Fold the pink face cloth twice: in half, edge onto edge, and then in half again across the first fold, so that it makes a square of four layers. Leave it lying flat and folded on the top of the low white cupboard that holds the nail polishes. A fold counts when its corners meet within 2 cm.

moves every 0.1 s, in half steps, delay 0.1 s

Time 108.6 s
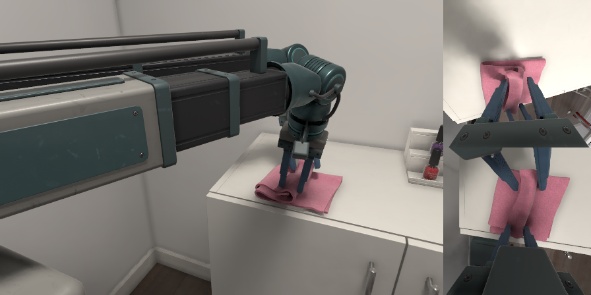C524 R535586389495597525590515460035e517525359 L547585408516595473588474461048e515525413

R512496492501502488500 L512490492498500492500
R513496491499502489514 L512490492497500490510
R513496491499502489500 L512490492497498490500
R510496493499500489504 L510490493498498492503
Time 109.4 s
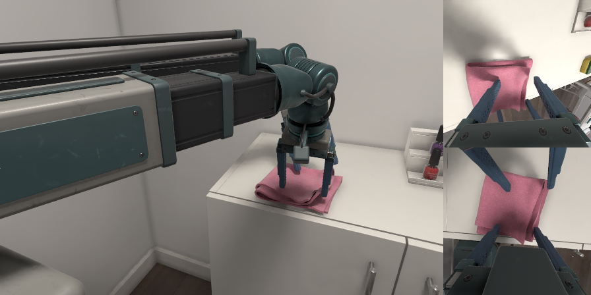C524 R540586387511596525591501458074e513525356 L553583406526592469586463464074e514525413

L501494497499500498500
R499496498
hold
hold
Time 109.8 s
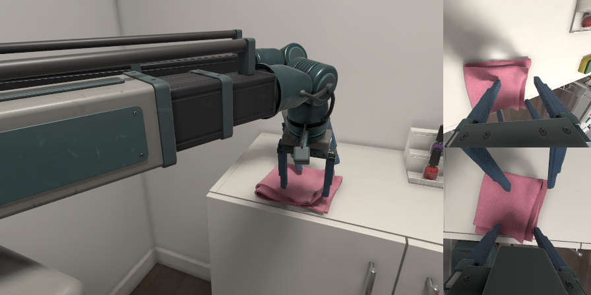C524 R541586386512596525591500458074e513525356 L553583405527591469585462464074e514525413

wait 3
L497496499
hold
hold
R501496497 L501496497
R504496495 L504496495
R506496495 L506496495
R507496496 L508496494
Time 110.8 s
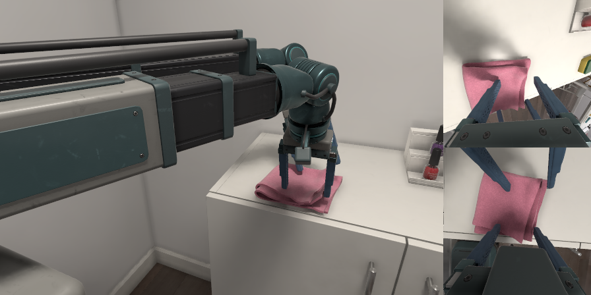C524 R542586386512596525591500458074e514525356 L554583405527591469585462464074e514525413

R509496495 L511496495
R510496493 L512496494
R512496492 L510496493
R511496495 L510496493
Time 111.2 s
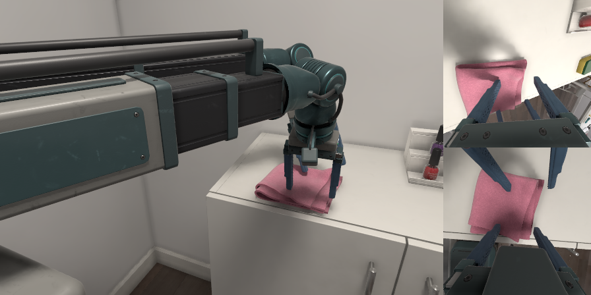C524 R544586385512596525591500458074e516525355 L557583404527591469585462464074e517525412

R511496495 L510496493
R508496494 L510496493
R506496495 L508496494
R504496495 L507496496
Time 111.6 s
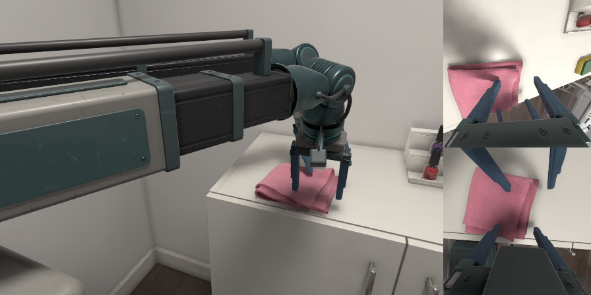C524 R547586384512596525591500458074e518525354 L559583402527591469585462464074e519525411

hold
L499496498
hold
hold
R500494500 L497494499
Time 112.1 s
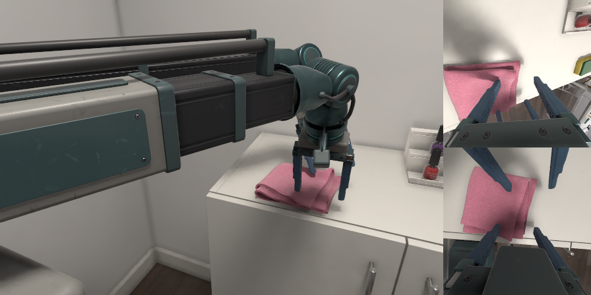C524 R547586383512596525591500458074e519525354 L560583402527591469585462464074e521525410

R500486500e500490500 L497486499e499490498
R497474499e500478500 L497474499e499478498
R497468499e498472501 L497468499e500472500
R497474499 L497474499
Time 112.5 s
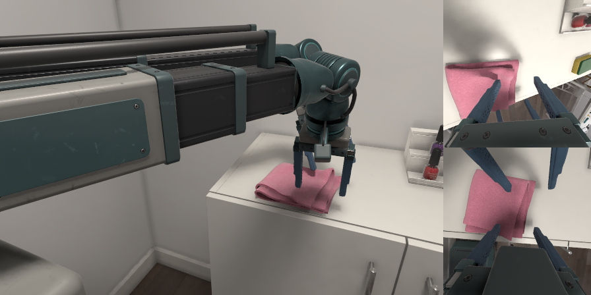C524 R548583383512596525591500458074e519523354 L560579402527591469585462464074e520523410

hold
hold
hold
hold
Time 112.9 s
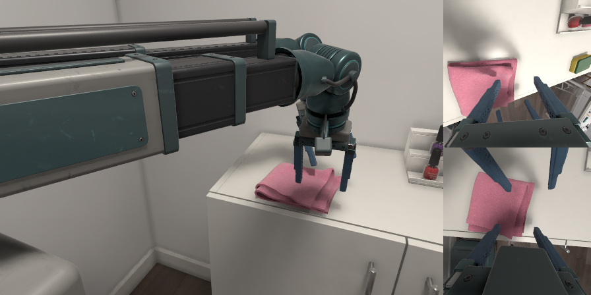C524 R548581383512596525591500458074e519520354 L560578402527591469585462464074e520520410

L494496501
R496496500499500498503 L486496503502498499500
R493496499 L474498507503496501500
R491496500498500501500 L463498512502496504500
R491498500496500502500 L454500515502494504500
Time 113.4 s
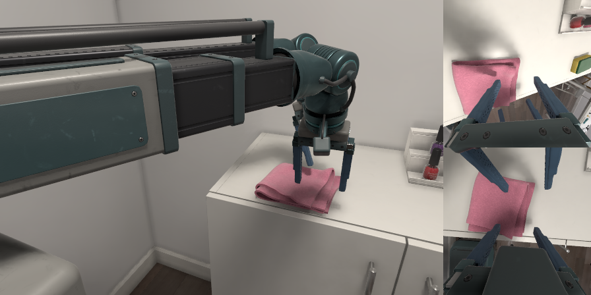C524 R547581383512596524591499458074e518520354 L558578403527592470586463465074e518520410

R489498501496500500493 L446500517503494505500
R487498500496500500500 L436500519505494504500
R487498500496500500492 L426502522505492504500
R487498500496500500500 L418502524504490507500
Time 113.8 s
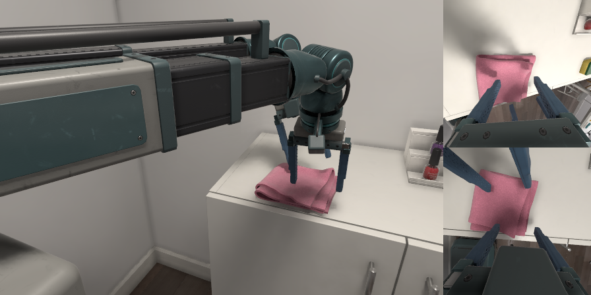C524 R545581384511597521591499458077e517520356 L546579407525593473589467468074e508520412

R485498501496500500500 L414502526504490507500
R483498502494500501500 L409502529505490506500
R482498500494500501496 L404502531506488508500
R482498500494500501500 L400502533505488509500
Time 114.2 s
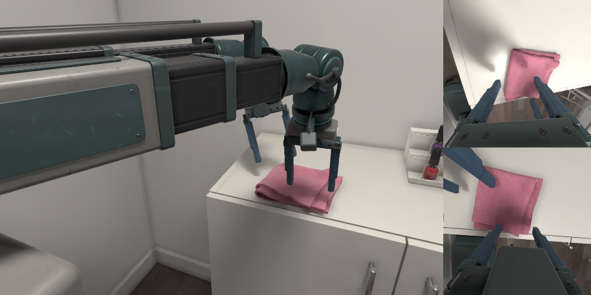C524 R542582384511598517591497458069e515520358 L528580412523595478592472474074e491520413

R482498500495500503500 L399502531505488509500
R483498502494502501500 L396502533507488510500
R482498500492502502496 L394502534507488510500
R480498501492500502500 L393502532506488508500
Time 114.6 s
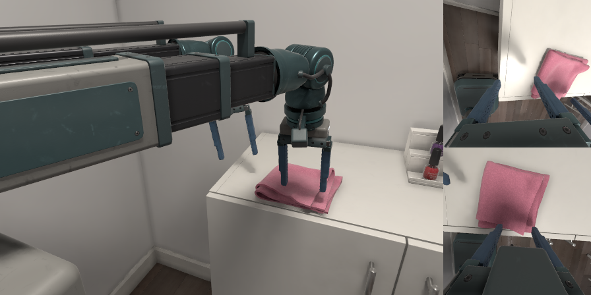C524 R539582384510599513590496457065e513520361 L505581420518597484596479482074e473520415

R483500502494500501500 L393502532506488508500
R482498500494500501500 L393502532505488511500
R482498500494500501496 L395500531505488511500
R482498500494500501500 L399500531506488508500
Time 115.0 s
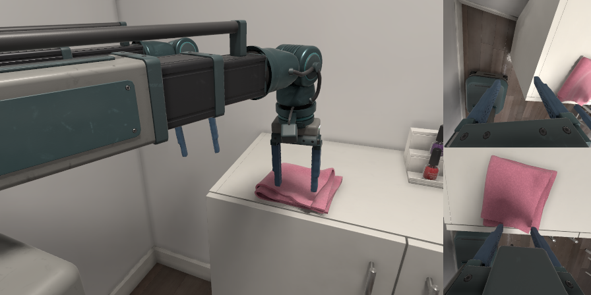C524 R535583385509599507590495458061e510520364 L482582427513599490599486490074e454520417

R482498500494500501500 L400500529506490508500
R483498502494500501500 L406500528505490509500
R485498501496500500497 L413500527504490507500
R487498500496500500500 L420498523505490506500
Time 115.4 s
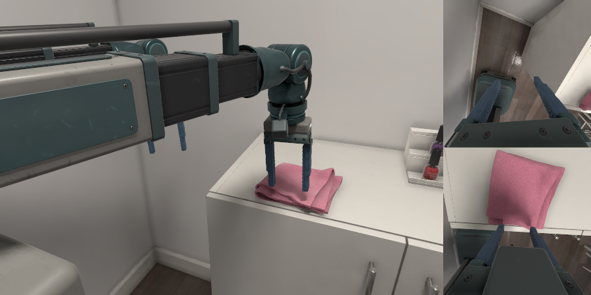C524 R532583385508600502590493458057e508520367 L460583434507600495600492498074e438520419

R487496500496500502500 L426498522505492506500
R487496500496500502500 L434498520504492507500
R488498499496500500500 L442498518503494505500
R491498500 L453498513504494503500
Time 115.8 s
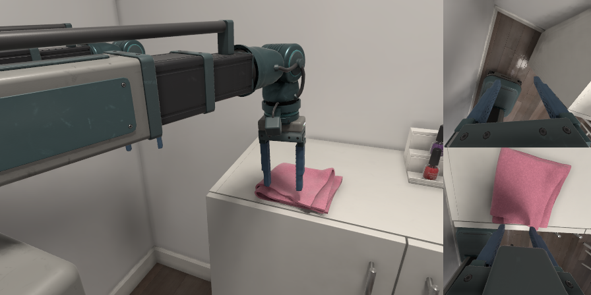C524 R529583385508600499590493458054e506520368 L444583439503600498600497505074e426520421

R493498499498500501503 L463498510504496503500
R495496498498500501500 L472498507502498504500
R496496500 L482496505
L491496500501498502500
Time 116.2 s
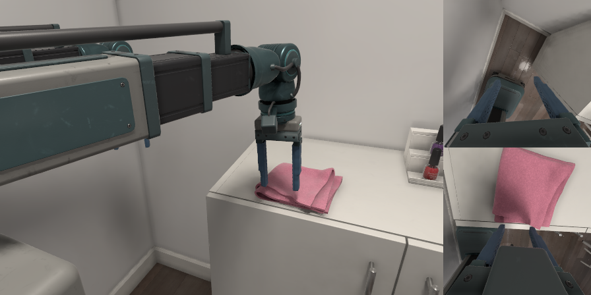C524 R528583385507600497590492458054e505520369 L436583442501600500600499508074e420520422

R499496498500500500503
R499498498500500500495 L499498498
hold
hold
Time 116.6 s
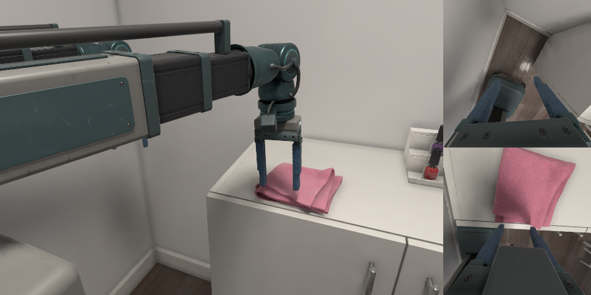C524 R528583386507600497590492458057e505520370 L435583442500600500600500509074e419520422

R499496498500500500505
hold
hold
hold
R500496500500496500500
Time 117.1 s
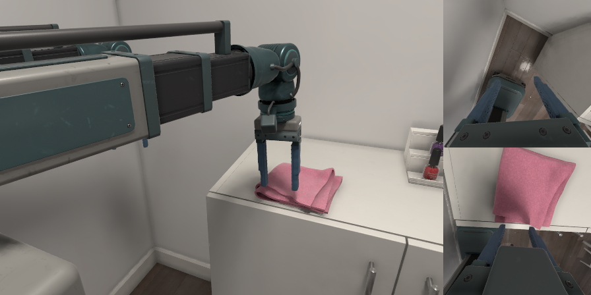C524 R528583386507600497590492458052e505520370 L435583442500600500600500509074e419520422

R503496501499492498500
R504496500500486496500
R504496500500480496500
R507496501498476496500
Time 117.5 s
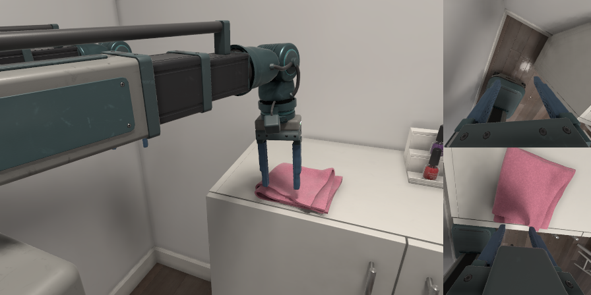C524 R529583386509600497593490466052e505520370 L435583442500600500600500509074e419520422

R508496503497474495500
R508494503499474494500
R507494501499478494500
R504496500500484496500
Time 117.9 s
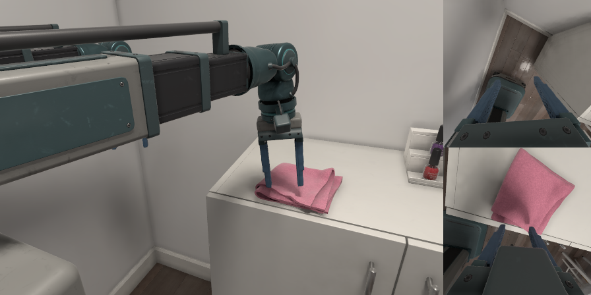C524 R531582387514599498598486484052e504520370 L435583442500600500600500509074e419520422

R503496501499488498500
hold
hold
hold
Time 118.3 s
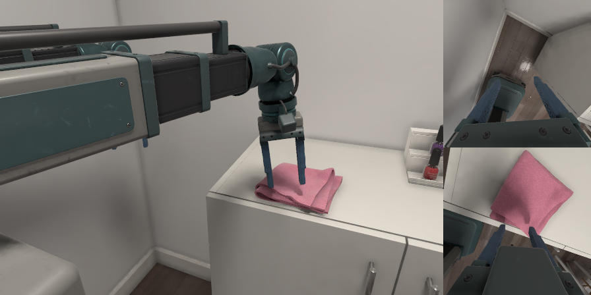C524 R531582387515599498599485492052e504520370 L435583442500600500600500509074e419520422

R499500498 L499502498
R499512498e499516498 L499514498e500516500
R499524498e499528498 L499524498e498528501
R497526499e499530498 L497526499e498530501
R497516499 L497516499
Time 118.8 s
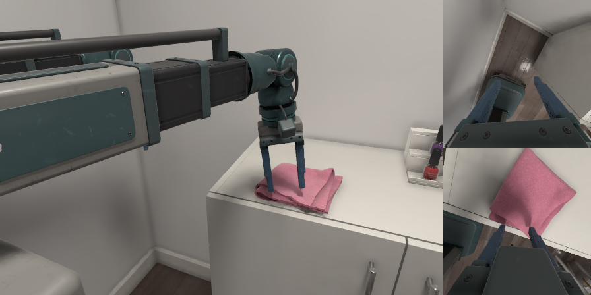C524 R531585387515599498598485492052e504523370 L435586442500600500600500509074e419523422

hold
L499496498
hold
R499496498
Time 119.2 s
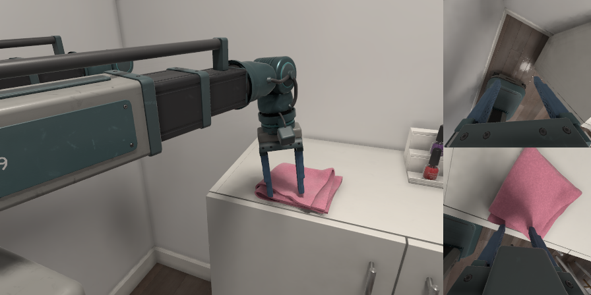C524 R531588387515599498598485491052e504526370 L435588442500600500600500509074e419526422

hold
R500496500
R501496502
R501496502
R499496503
hold
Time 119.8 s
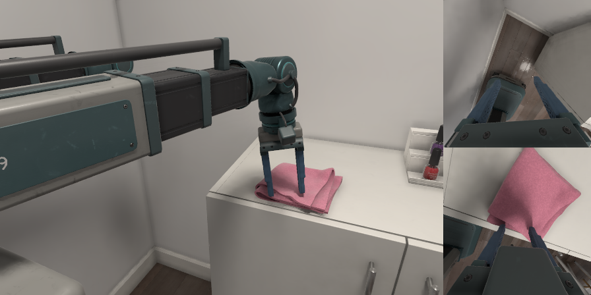C524 R532588387515599498598485491052e505526370 L435588442500600500600500509074e419526422

hold
R499496498
hold
R499498498 L499498498
R499502498 L499502498
R499504498 L499504498
R499504498 L497506499
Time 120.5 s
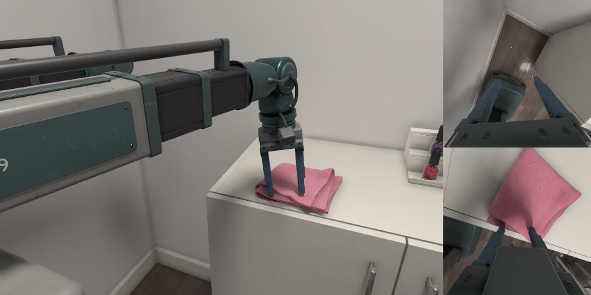C524 R532588388515599498599485491052e505526371 L435589442500600500600500509074e419526422

R497504499 L497506499
R497506499 L499506498
R499504498 L499504498
R499504498 L499504498
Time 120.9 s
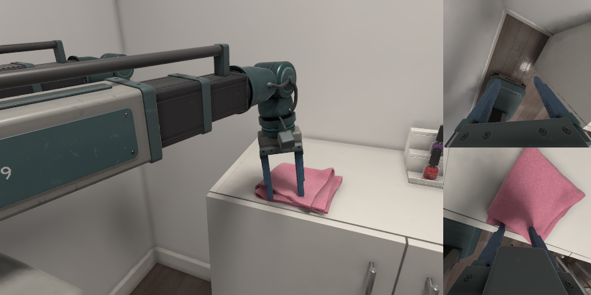C524 R532590388515599498598485491052e505528371 L435591442500600500600500509074e419528422

hold
L497500499
R499498498
hold
hold
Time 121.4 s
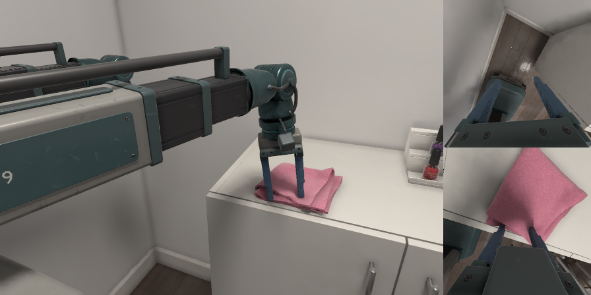C524 R532591388515599498599485491052e505529371 L434592442500600500600500509074e419529422

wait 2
L499498498
R497500499 L499500498
hold
R499500498 L500500500
hold
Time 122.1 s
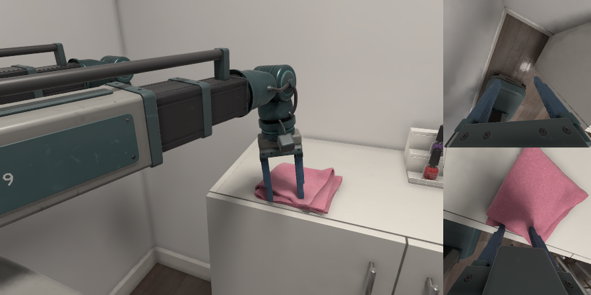C524 R532591388515599498598485491052e505529371 L434592442500600500600500509074e419529422

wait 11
R499498498500500500504
hold
R499498498500500500507
R502498499
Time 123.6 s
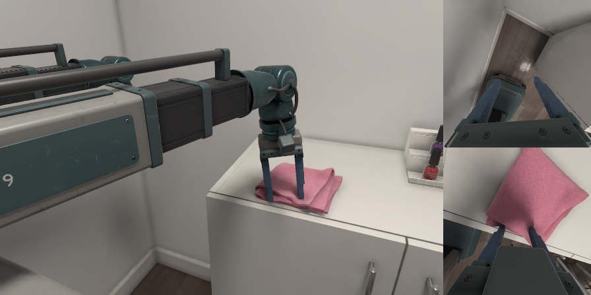C524 R532592388514599498599485491053e505529371 L435592442500600500600500509074e419529422

R502498499502500499504
R504498498 L499498498
R504498498500500500504
R504498500
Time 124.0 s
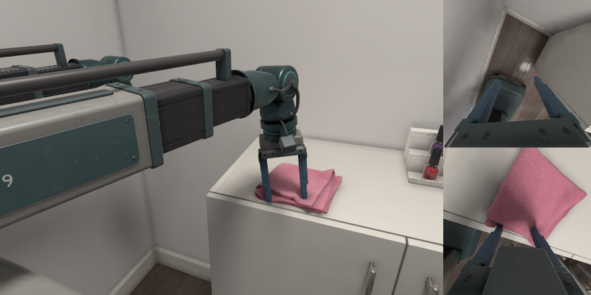C524 R532592388514599499599486491062e506529370 L435592442500600500600500509074e419529422

R504498498
R504498498500500500500
R504498500
hold
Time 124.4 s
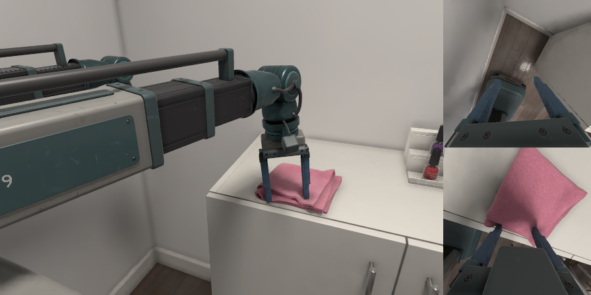C524 R533592387513599499599487491066e507529370 L434592442500600500600500509074e419529422

hold
R500498500500500500500
hold
hold
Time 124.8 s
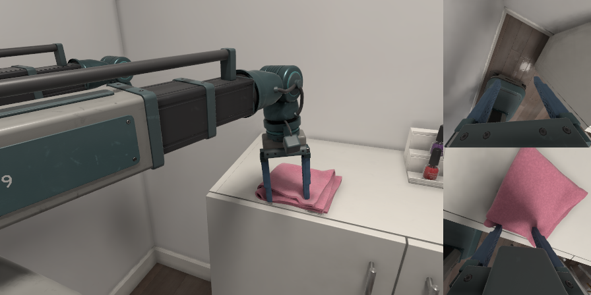C524 R533592388512599499599488491066e507529370 L435592442500600500600500509074e419529422

hold
hold
R500498500499500498504
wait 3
R499498498
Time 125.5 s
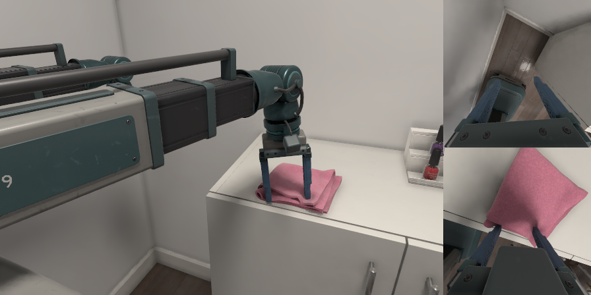C524 R533592388512599499599488491069e507529371 L435592442500600500600500509074e419529422

hold
R502498499500500500505
R505498497499500498500
R505498497499500498505
R508498498
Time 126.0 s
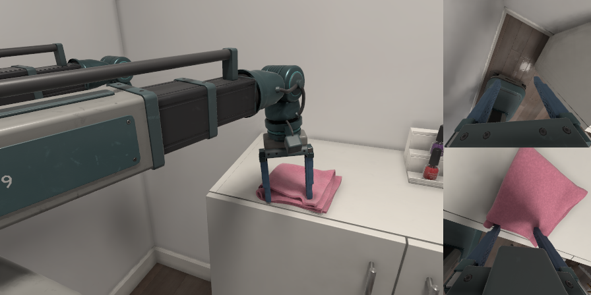C524 R533592388512599499599488491074e508529371 L434592442500600500600500509074e419529422

R506498499
R508498498
hold
hold
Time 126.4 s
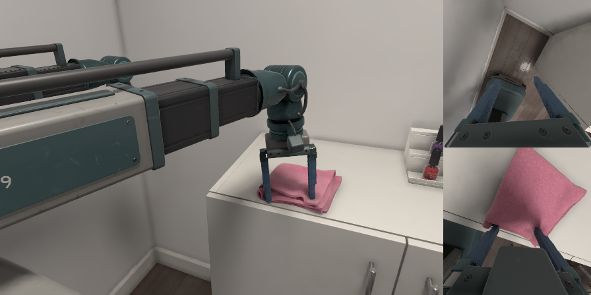C524 R534592387511599499599489491079e509529371 L434592442500600500600500509074e419529422

hold
R504492498 L500494500
R504480498e498482501 L500480500e498482501
R504464498e498466501 L499464498e498466501
R499452498e498458501 L499452498e498458501
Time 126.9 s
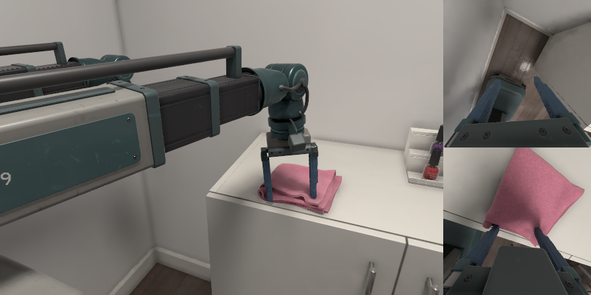C524 R535590387512599499599488491079e509528371 L435591443500600500600500509074e419528422

R499450498e498456501 L497452499e500456500
R499460498e500464500 L497460499e500464500
R499478498 L499478498
hold
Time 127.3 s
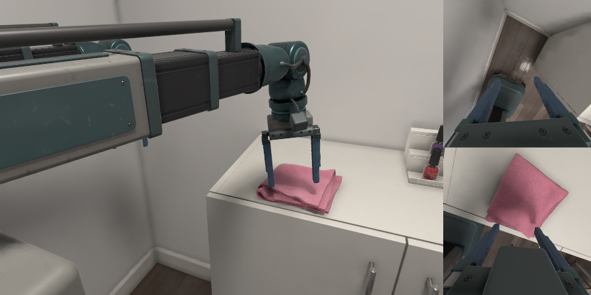C524 R535581387513599499599487491079e509519371 L435582442500600500600500509074e419519422

hold
hold
hold
R496496497500504500480
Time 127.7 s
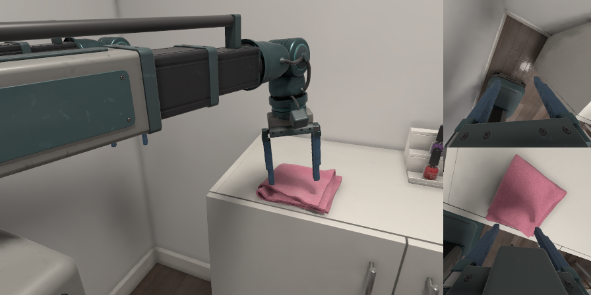C524 R535581387513599499599487491079e509518371 L435581442500600500600500509074e419518422

R494496496500506500500
R491496496500510500500
R490496494499512498500
R491496496499510498500
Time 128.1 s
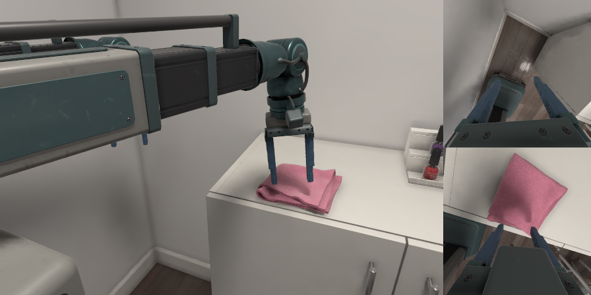C524 R534581387513599498598487486059e508518371 L435581442500600500600500509074e420518422

R492496497500508500500
hold
hold
hold
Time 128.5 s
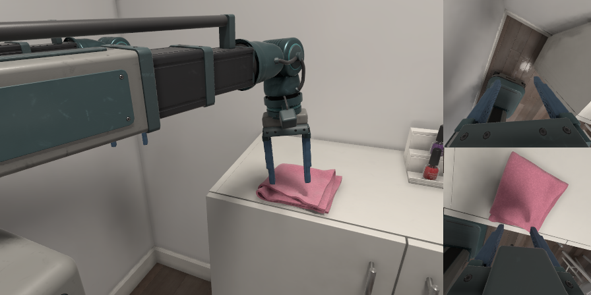C524 R533581387513599497597487481059e507518371 L435581442500600500600500509074e420518422

R498500496 L497502499
R498514496e498518496 L497514499e498518501
R499530498e499532498 L499530498e498532501
R500538500e497542499 L499538498e500542500
R499534498e497538499 L499536498e500538500
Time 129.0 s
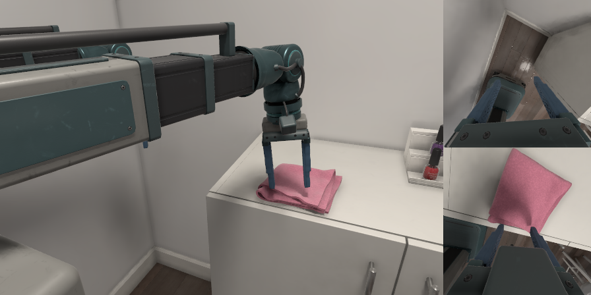C524 R533584386513599497597487481059e507522370 L435585442500600500600500509074e419522422

R497522499 L497522499
hold
R499496498
hold
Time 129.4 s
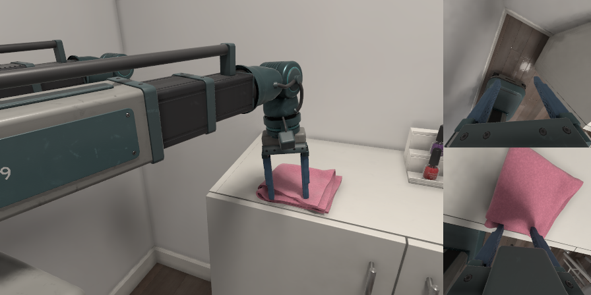C524 R533590386513599497597487481059e507528371 L435590442500600500600500509074e419528422

L499496498
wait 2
R497498499 L499498498
R497500499 L499502498
R499504498 L499504498
R499504498 L499504498
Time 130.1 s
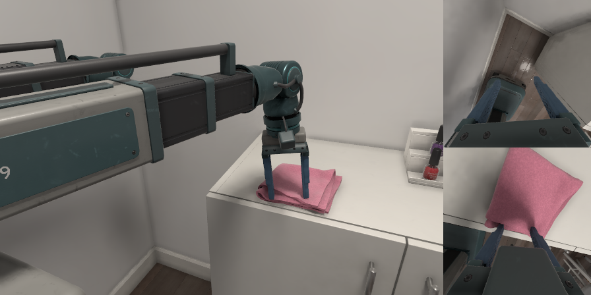C524 R533590386513599497597487481059e507528371 L435591442500600500600500509074e419528422

R499502498 L497504499
R497500499
hold
R499498498
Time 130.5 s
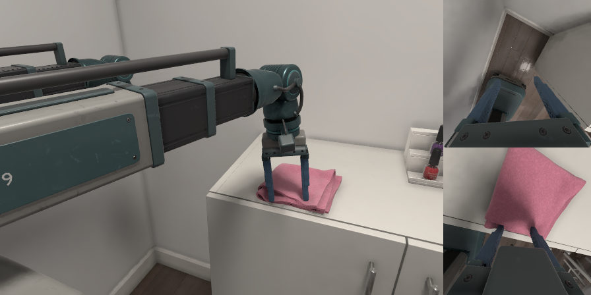C524 R533591386513599497597487481059e507529371 L434592442500600500600500509074e419529422

hold
hold
R499496498502500499504
hold
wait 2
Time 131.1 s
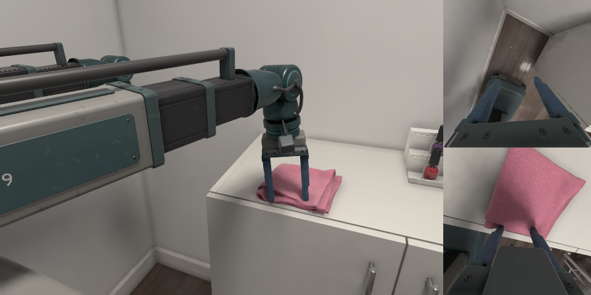C524 R533591386513599498597487481059e507529370 L434592442500600500600500509074e419529422

R499498498499500498505
hold
R500498500500498500504
R502498499501496502500
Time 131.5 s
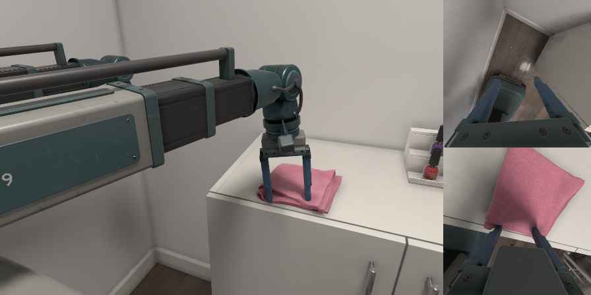C524 R533591386514599497597486481067e507529370 L434592442500600500600500509074e419529422

R504498498501498502504
R505498497500498500500
R504498500
R506498499500496500500
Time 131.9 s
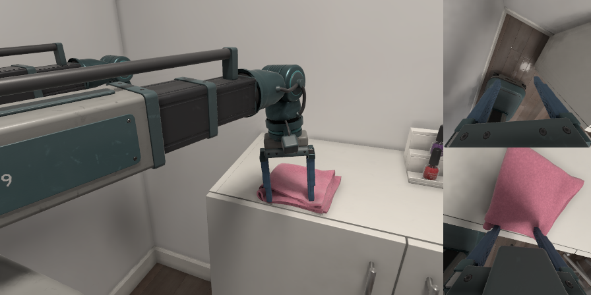C524 R534591386512599498598488483074e508529370 L434592442500600500600500509074e419529422

hold
R504498498
hold
hold
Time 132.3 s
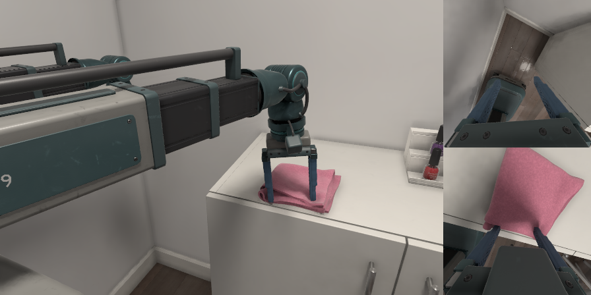C524 R535591386512599498598488485074e509529370 L434592442500600500600500509074e419529422

hold
R500492500 L499492498
R500478500e498480501 L500478500e500480500
R500460500e498466501 L500462500e500466500
R499448498e498458501 L499450498e500458500
